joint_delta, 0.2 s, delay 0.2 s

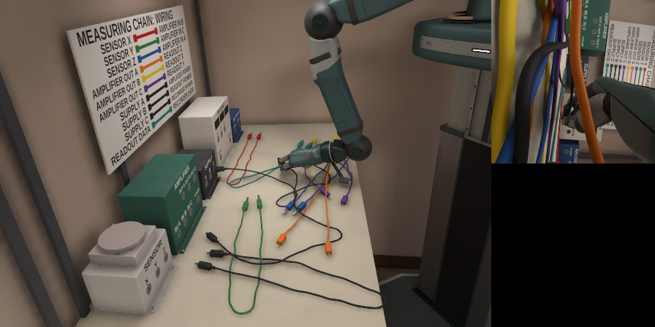R joints 43 99 103 -98 -54, 376 -322 30, 17 -83 -53, 95 0 31, 6, tips 15 36 124, 25 59 126, 6 55 125. Torso joints 848. Base. Camera 843 630 567, -30 -85 -44, -92 37 -9

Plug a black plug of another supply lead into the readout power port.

R500485518498505505t500497500i500504500m500503500 B500500500
